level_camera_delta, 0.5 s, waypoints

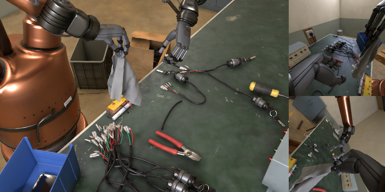R -92 473 684, 21 98 6, 85 -22 48, 0, tips 11 34 106, 15 44 106, 3 42 106, -11 38 102. L 35 536 749, -67 74 -6, -27 -17 95, 28, tips 12 -19 104, 18 -60 105, 3 -60 106, -11 -60 102. Camera 755, -3 69 72, 100 5 0

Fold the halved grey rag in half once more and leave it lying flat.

R506499507494464507501t503524491i501486494m501493496r500500500 L498518479489504520501t500500500i500499500m499501500r500501500
